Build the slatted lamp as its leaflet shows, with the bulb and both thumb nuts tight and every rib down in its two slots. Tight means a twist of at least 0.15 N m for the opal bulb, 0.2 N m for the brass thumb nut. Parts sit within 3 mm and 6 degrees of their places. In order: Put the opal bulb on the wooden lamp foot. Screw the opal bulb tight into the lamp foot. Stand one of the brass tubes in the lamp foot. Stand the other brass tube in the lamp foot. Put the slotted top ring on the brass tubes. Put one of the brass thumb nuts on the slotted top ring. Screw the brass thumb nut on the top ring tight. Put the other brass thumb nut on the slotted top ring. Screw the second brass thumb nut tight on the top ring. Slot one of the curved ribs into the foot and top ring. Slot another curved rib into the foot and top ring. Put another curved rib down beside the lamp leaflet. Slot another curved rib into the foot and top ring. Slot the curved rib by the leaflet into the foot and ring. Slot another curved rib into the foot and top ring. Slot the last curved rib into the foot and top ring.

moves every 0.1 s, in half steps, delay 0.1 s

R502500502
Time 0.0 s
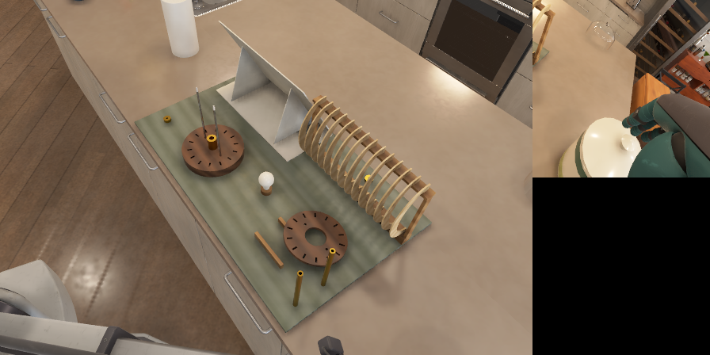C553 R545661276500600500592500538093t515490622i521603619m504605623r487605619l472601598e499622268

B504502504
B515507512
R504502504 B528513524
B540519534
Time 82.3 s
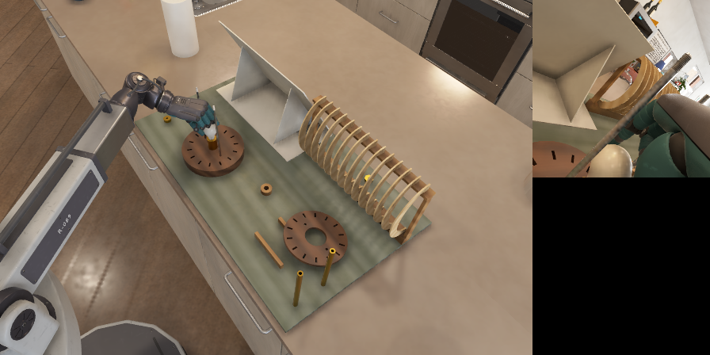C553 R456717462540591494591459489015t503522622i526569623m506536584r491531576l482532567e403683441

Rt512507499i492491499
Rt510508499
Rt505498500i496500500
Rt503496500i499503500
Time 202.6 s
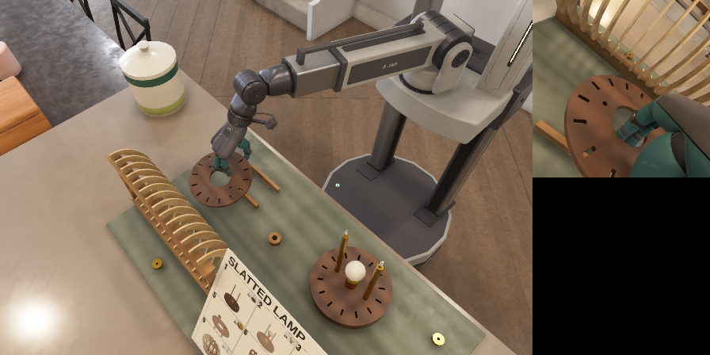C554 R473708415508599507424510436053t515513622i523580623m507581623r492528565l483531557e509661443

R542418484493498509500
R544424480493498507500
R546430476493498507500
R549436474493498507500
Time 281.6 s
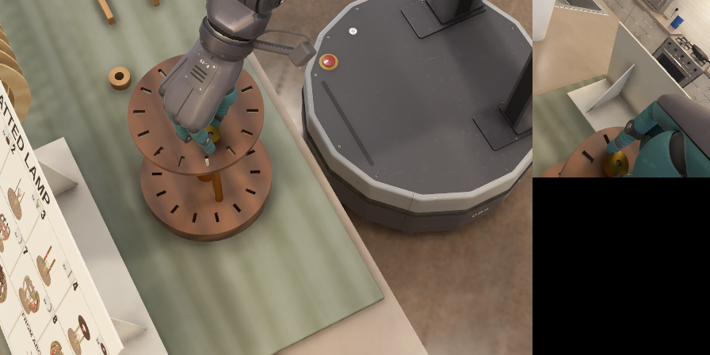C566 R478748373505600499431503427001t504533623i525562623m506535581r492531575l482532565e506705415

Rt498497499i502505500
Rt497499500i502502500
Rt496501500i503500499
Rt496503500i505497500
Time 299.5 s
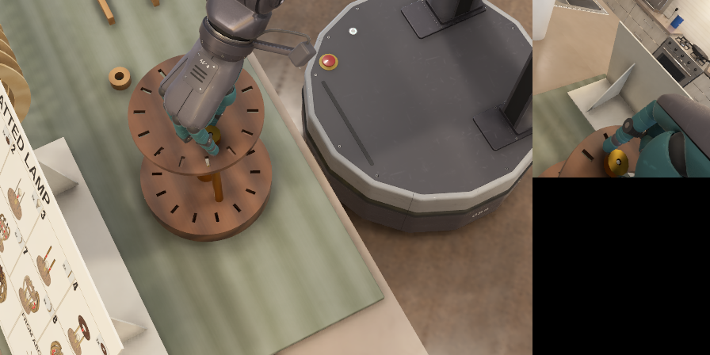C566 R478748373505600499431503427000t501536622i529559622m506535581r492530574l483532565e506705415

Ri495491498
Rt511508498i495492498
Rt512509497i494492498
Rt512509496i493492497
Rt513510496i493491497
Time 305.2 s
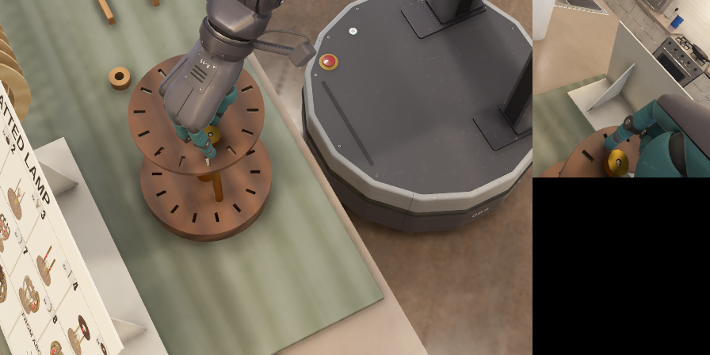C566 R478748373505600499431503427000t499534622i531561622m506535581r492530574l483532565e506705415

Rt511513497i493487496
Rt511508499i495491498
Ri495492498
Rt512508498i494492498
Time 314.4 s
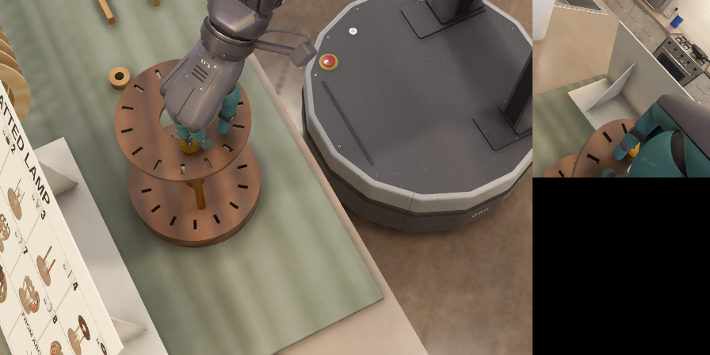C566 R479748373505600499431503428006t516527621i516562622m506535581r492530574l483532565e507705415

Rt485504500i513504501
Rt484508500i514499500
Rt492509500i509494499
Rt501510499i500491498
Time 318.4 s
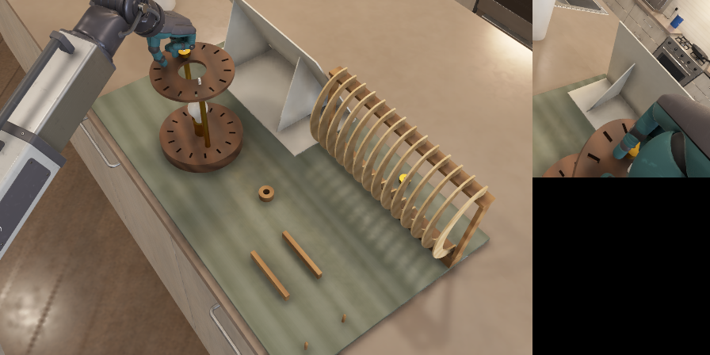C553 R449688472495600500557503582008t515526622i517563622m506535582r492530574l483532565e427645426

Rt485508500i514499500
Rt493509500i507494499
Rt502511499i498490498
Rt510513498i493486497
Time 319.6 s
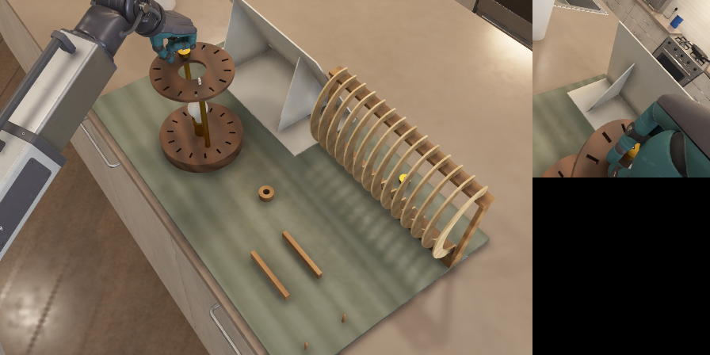C553 R449688472495600500557502582000t514541620i520552620m506535581r492530574l483532565e427645426

Rt505503498
Rt501489502i497512502
Rt500486503i497514503
Rt500485502i498515502
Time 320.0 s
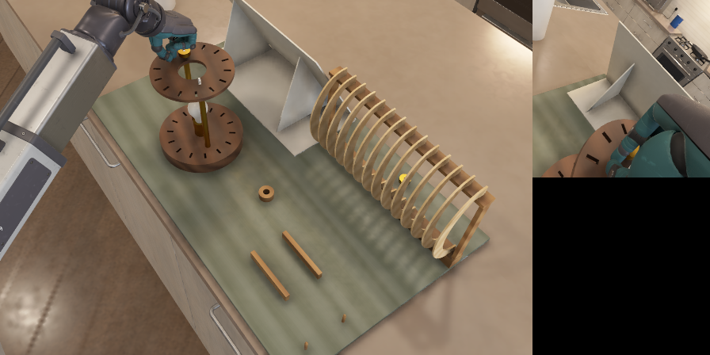C553 R449688472495600500557502582000t517537620i516559622m506535582r492530574l483532565e427645426

Rt498491501i500511501
Rt492497501i506509502
Rt485503500i512505501
Rt484507500i515500500
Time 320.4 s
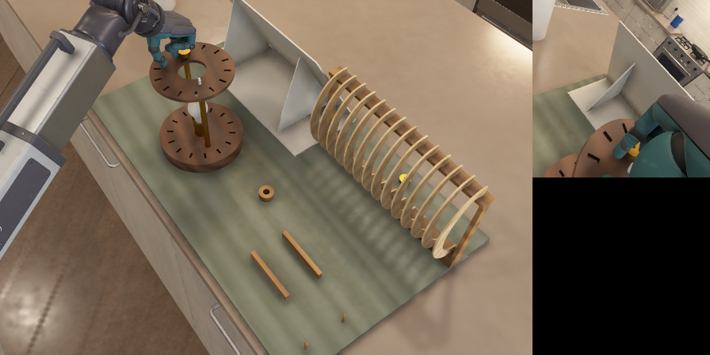C553 R449688472495600500557502582009t509526622i522566623m506535582r492530574l483532565e427645426

Rt489509500i510495499
Rt499510500i502492499
Rt507513499i494488498
Rt511514497i493487496
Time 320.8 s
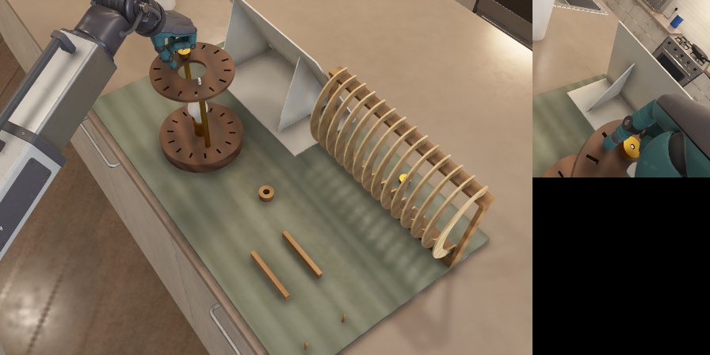C553 R449688472495600500557503582000t500535622i530560622m506535582r492530574l483532565e427645426

Rt511509499i495492498
Rt509506498
Ri498501500
Rt506504497i497501500
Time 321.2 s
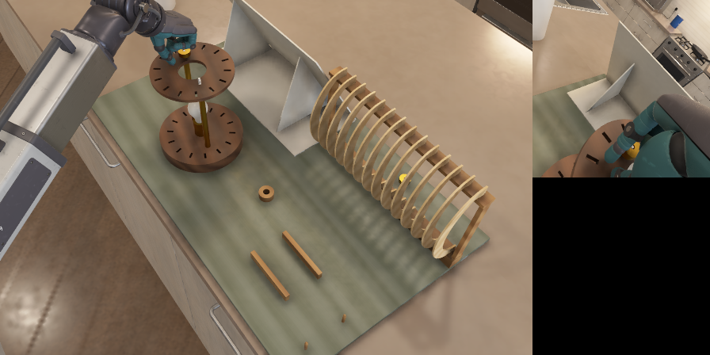C553 R449688472495600500557503582000t510540622i524550620m507536582r492530574l483532565e427645426

Rt505503497i496501500
Rt505503497i496501500
Rt505503498i496501500
Rt505503498
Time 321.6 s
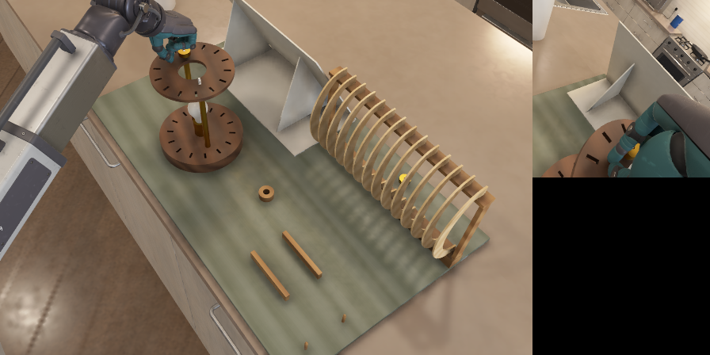C553 R449688472495600500557502582000t514541619i520552620m506535581r492530574l483532565e427645426

Rt505503498
Rt501488503i497514503
Rt500485503i497516503
Rt499485503i498515502
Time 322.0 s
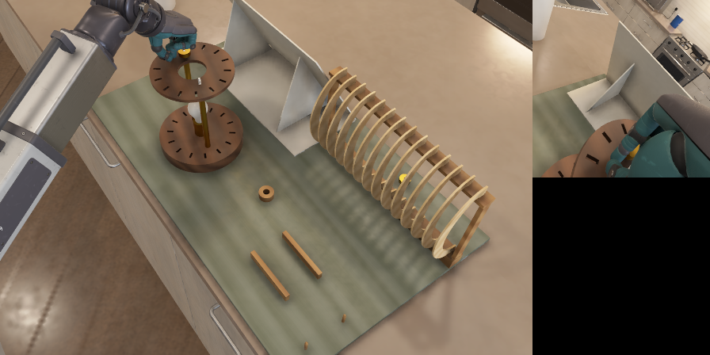C553 R449688472495600500557503582000t518537620i516559622m506535582r492530574l483532565e427645426

R504500500t494492501i503510502
Rt488499500i510507501
Rt483505500i514502501
Rt486508500i513498500
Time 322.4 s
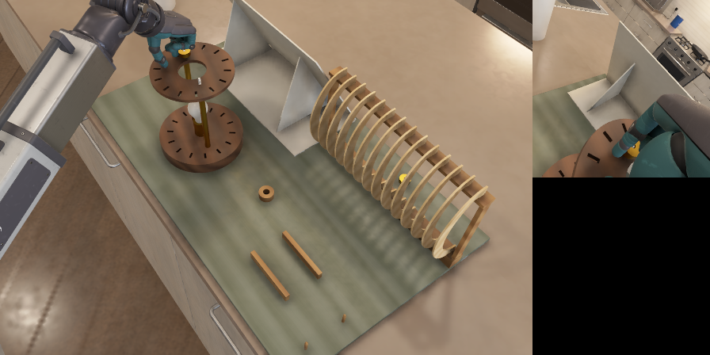C553 R449688472495600500557502582009t509526622i522566623m506535582r492530574l483532565e427645426

Rt495510500i506493499
Rt504512499i497489498
Rt510514498i492487497
Rt512510499
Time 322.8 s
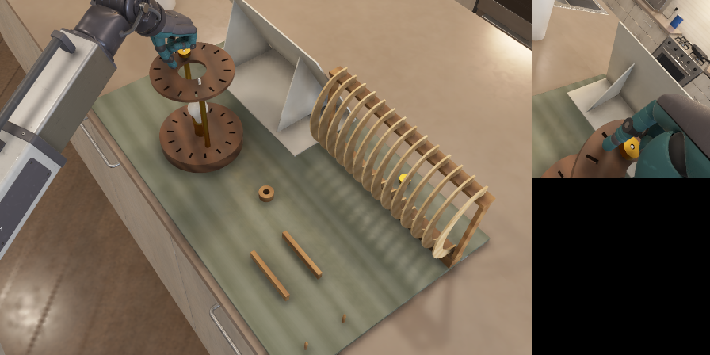C553 R449688472495600500557503582000t501536622i529557622m506535582r492530574l483532565e428645426

Ri497496499
Rt508505498i499500500
Rt507505497i498501500
Rt507504497i497501500
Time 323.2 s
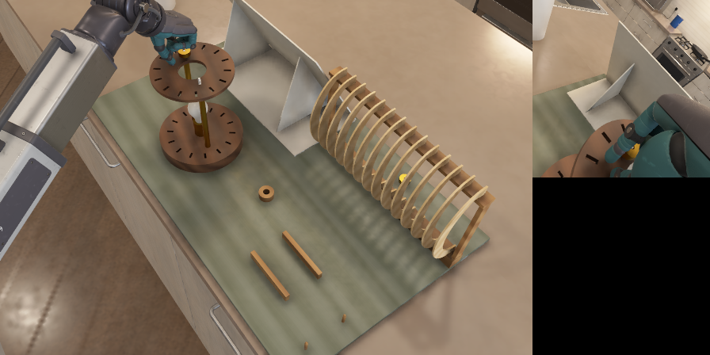C553 R449688472495600500557503582000t511540622i524551620m507536582r492530574l483532565e428645426

Rt505503497i496501500
Rt505503498i496500500
Rt505503498i496500500
Rt505503498
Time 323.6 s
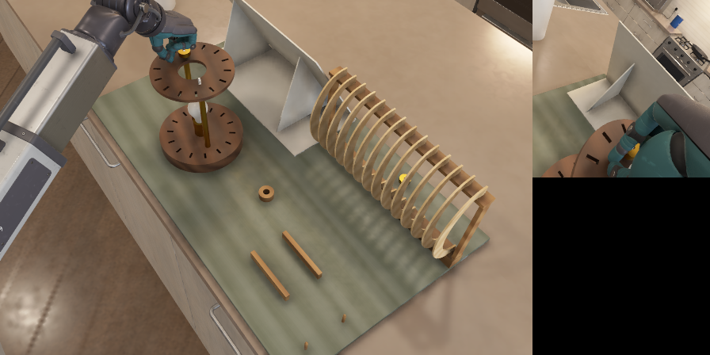C553 R449688472495600500557502582000t516541619i518553620m506535581r492530574l483532565e428645426

Rt501489502i497513502
Rt500486503i498515503
Rt499485502i498515502
Rt496491501i501511502
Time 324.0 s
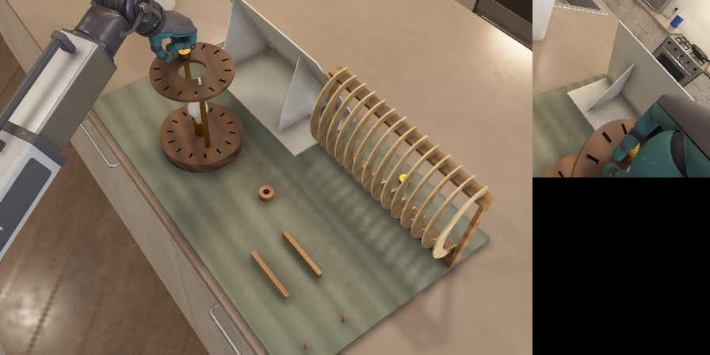C553 R449688472495600500557503582003t517529622i516561622m506535582r492530574l483532565e427645426

Rt490497500i507508502
Rt485504500i513504501
Rt484508500i514500500
Rt491509500i509494499
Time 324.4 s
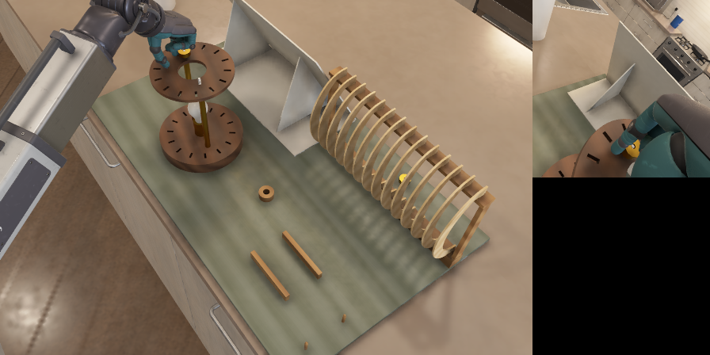C553 R449688472495600500557502582008t505528622i526566623m506535582r492530574l483532565e428645426

Rt501510499i500491498
Rt509513498i494487497
Rt511513498i493487497
Rt510507499i496493498
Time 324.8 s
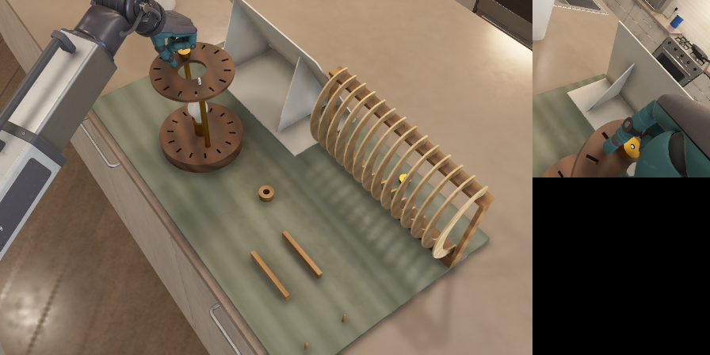C553 R449688472495600500557503582000t504538621i527554621m506536582r492530574l483532565e428645426

Ri497498500
Rt506504498i498501500
Rt505504498i497501500
Rt506503497i497501500
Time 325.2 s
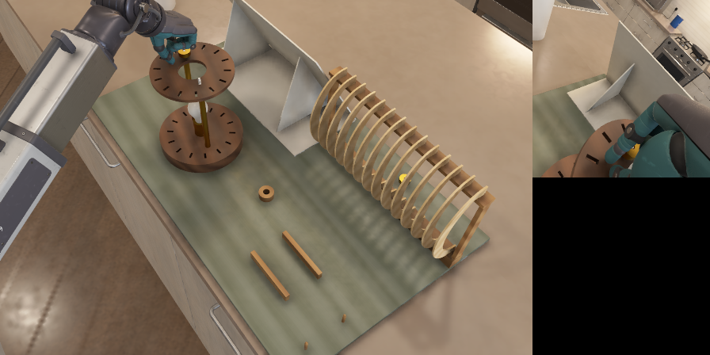C553 R449688472495600500557502582000t512541621i523550620m507536581r492530574l483532565e428645426

Rt505503497i496501500
Rt505503497i496501500
Rt505503498
hold
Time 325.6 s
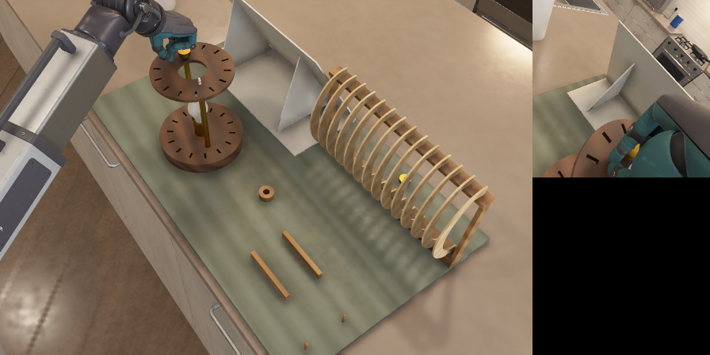C553 R449688472495600500557502582000t515541619i518553620m506535581r492530574l483532565e428645426

Rt501487503i497514503
Rt500484503i497517503
Rt498485503i498515502
Rt493493501i505510502
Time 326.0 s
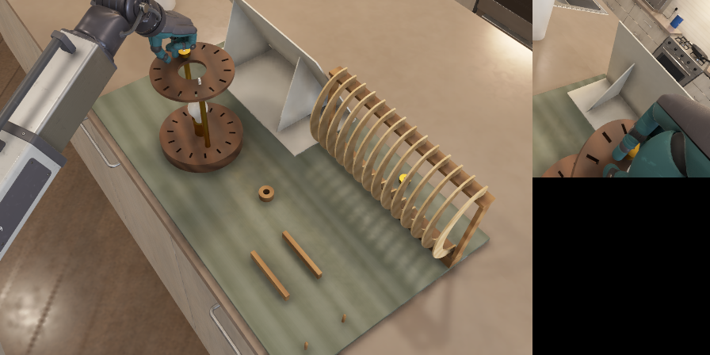C553 R449688472495600500557503582003t517530621i516560622m506535582r492530574l483532565e427645426

Rt486501500i511506501
Rt484506500i515501500
Rt488509500i511496499
Rt497510500i503492499
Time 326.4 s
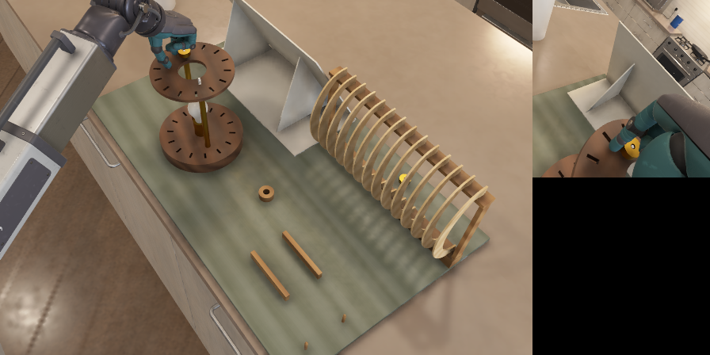C553 R449688472495600500557503582004t501531622i531564623m506535582r492530574l483532565e428645426

Rt506512499i496489498
Rt510514498i493487497
Rt511509499i494492498
hold
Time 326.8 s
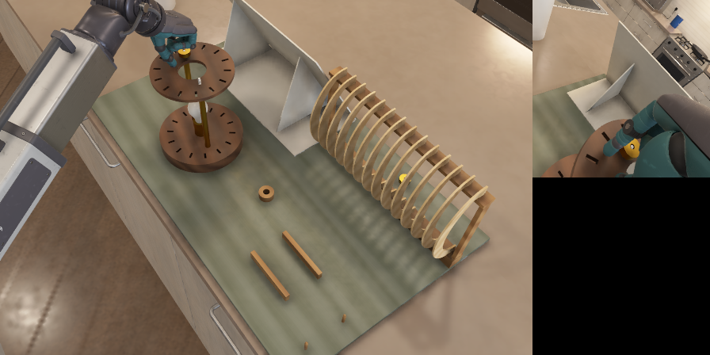C553 R449688472495600500557503582000t505539622i526552620m507536582r492530574l483532565e428645426

Rt507505498i498500500
Rt507505497i498501500
Rt507504497i497501500
Rt506503497i497501500
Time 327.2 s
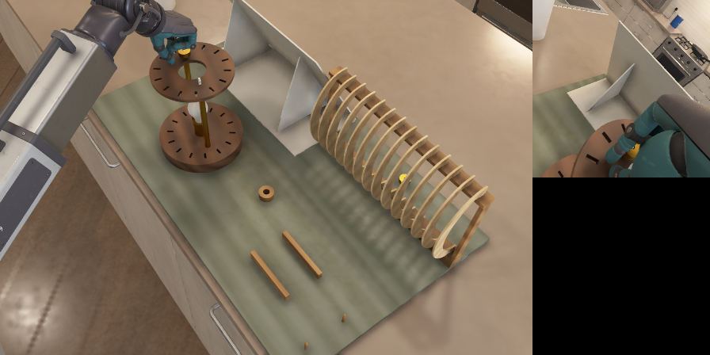C553 R449688472495600500557503582000t513541620i522551620m506536581r492530574l483532565e428645426

Rt505503498i496500500
Rt505503498
Rt505503498
Rt501488502i497513502
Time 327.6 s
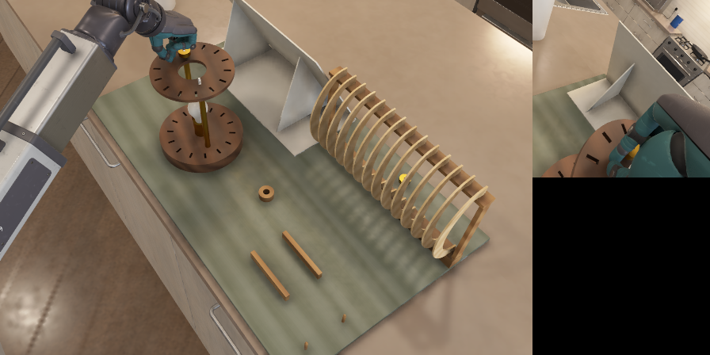C553 R449688472495600500557502582000t517541619i518553620m506535581r492530574l483532565e428645426

Rt500485503i497516503
Rt499485502i497515502
Rt495492501i502511502
Rt489499500i509508502
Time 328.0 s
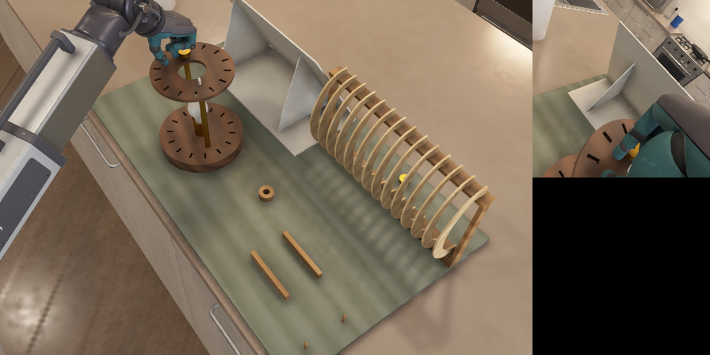C553 R449688472495600500557503582007t516526622i516562622m506535582r492530574l483532565e427645426

Rt484505500i514503500
Rt485508500i514499500
Rt493509500i507493499
Rt502511499i498490498
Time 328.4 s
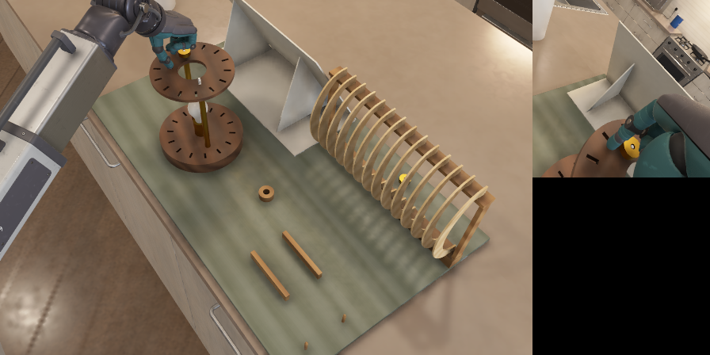C553 R449688472495600500557503582001t499533622i532563623m506535582r492530574l483532565e428645426

Rt510513498i493487497
Rt512510499i493490497
Rt510507499
Ri498499500
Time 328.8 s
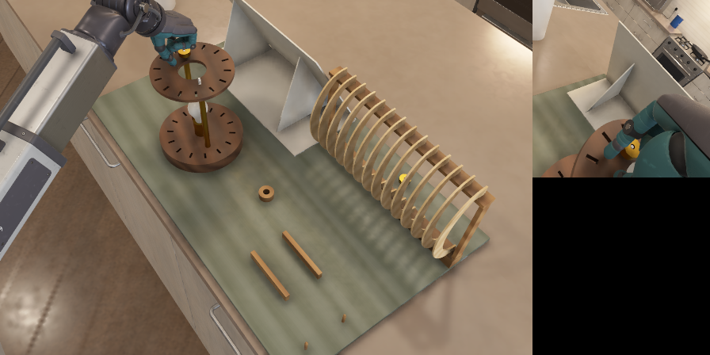C553 R449688472495600500557503582000t507539622i525551620m507536582r492530574l483532565e428645426

Rt505504498i498501501
Rt505504497i497501500
Rt506504497i497500500
Rt505503497i497500499
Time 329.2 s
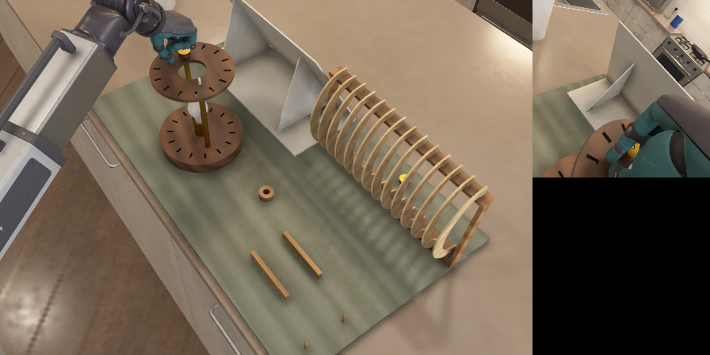C553 R449688472495600500557502582000t513541620i522551620m506536581r492530574l483532565e428645426

Rt505502498i497500500
Ri497500500
Rt500489503i496513503
Rt499487503i497515503
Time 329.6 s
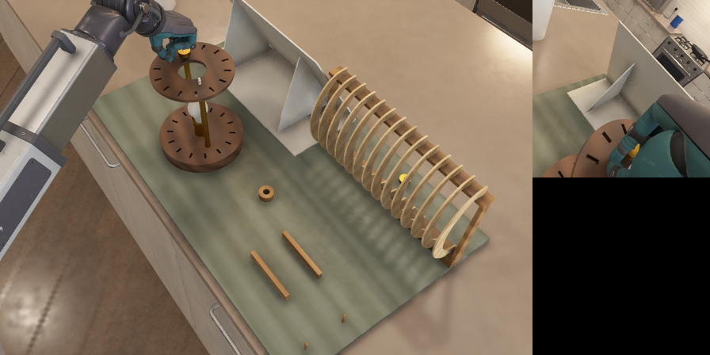C553 R449688472495600500557502582000t517540619i517555621m506535582r492530574l483532565e428645426

Rt498485502i498515502
Rt497491501i501511502
Rt492497500i507508502
Rt487503500i512504501
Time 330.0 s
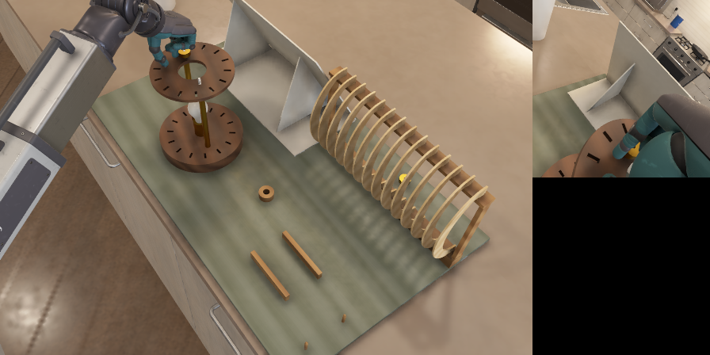C553 R449688472495600500557503582008t514526622i517562622m506535582r492530574l483532565e427645426

Rt486508500i514500500
Rt491509500i509495499
Rt499510500i501492499
R502502498t507512498i494488497
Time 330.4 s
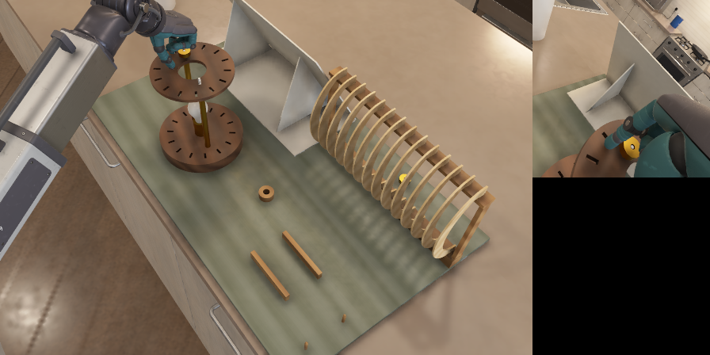C553 R449688472495600500557503582001t499533622i532563623m506535582r492530574l483532565e428645426

Rt510514497i492486496
Rt511509499i495492498
hold
Ri500501500
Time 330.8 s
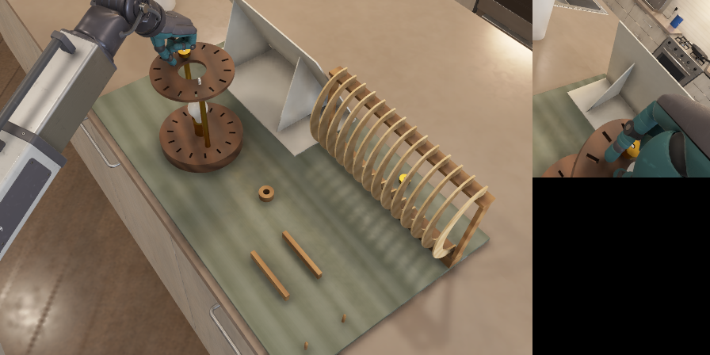C553 R449688472495600500557503582000t507540621i524550620m507536581r492530574l483532565e427645426

Rt506504498
Ri499501500
Ri498501500
Rt503503498
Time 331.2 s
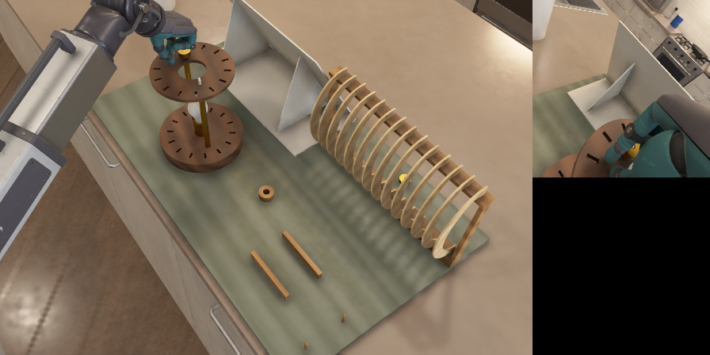C553 R449688472495600500557503582000t512541621i524551620m507536581r492530574l483532565e427645426

Rt503502499
Ri499501500
Rt493490502i503513503
Rt490488502i504515503
Rt491489501i505513502
